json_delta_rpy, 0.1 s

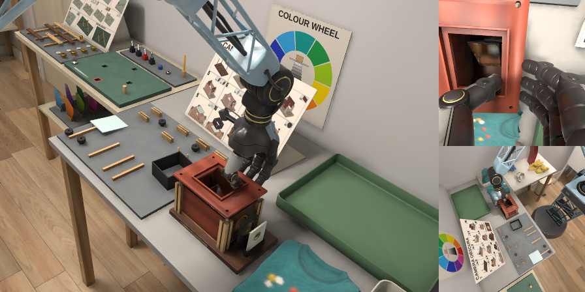R 666 -329 146, 3 7 -100, 100 -3 3, 27, tips 0 -27 175, 30 24 178, 0 23 178, -30 23 179. Camera 55 -749 768, 62 52 -59, 69 -72 10

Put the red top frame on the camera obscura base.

{"arm": {"position": {"x": 0.1, "y": 0.2, "z": -1.8}, "grip": 0.08}}
